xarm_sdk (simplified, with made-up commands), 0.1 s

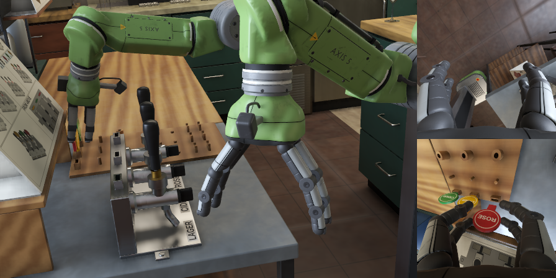R 694 -215 108, 24 -34 -91, 0 94 -35, 46, tips 19 -31 146, 18 31 146, -18 34 147, -18 -34 147. L 422 360 168, 11 16 -98, 84 -54 0, 126, tips 18 74 147, 18 -74 147, -18 -74 147, -18 74 147. Base. Camera 565 905 501, -13 -92 -38, -98 17 -7
right.set_servo_cartesian([694.4, -215.4, 107.6, -158.8, 13.1, -174.9])
right.set_gripper_position(308)
right.move_thumb(18.6, -30.8, 146.4)
right.move_index(18.4, 30.9, 146.4)
right.move_middle(-18.4, 34.1, 146.9)
right.move_ring(-18.4, -33.8, 147.0)
left.set_servo_cartesian([422.4, 359.7, 168.4, 179.9, -11.2, 57.2])
left.set_gripper_position(850)
left.move_thumb(18.4, 74.0, 146.6)
left.move_index(18.4, -74.1, 146.5)
left.move_middle(-18.4, -74.1, 146.5)
left.move_ring(-18.4, 74.1, 146.5)
base.move(0.0, 0.0, 0.0)

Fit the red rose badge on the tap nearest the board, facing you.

right.set_servo_cartesian([680.8, -197.0, 144.3, -158.8, 13.0, -174.9])
right.set_gripper_position(310)
right.move_thumb(18.6, -31.0, 146.2)
right.move_index(18.4, 31.2, 146.1)
right.move_middle(-18.4, 20.1, 144.0)
right.move_ring(-18.4, -21.6, 144.0)
left.set_servo_cartesian([422.2, 359.8, 168.5, 179.9, -11.3, 57.2])
base.move(0.2, 0.1, 0.0)
